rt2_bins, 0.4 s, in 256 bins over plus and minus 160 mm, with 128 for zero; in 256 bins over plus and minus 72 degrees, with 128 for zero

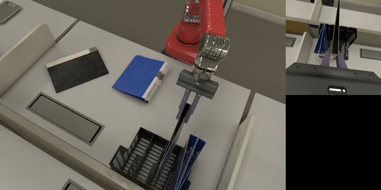R 774 228 429, 55 1 -84, 1 -100 -1, 21. Camera 1155 269 1171, -45 -25 -86, -48 88 0

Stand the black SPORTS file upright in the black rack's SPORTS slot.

0 137 128 92 128 128 128 255
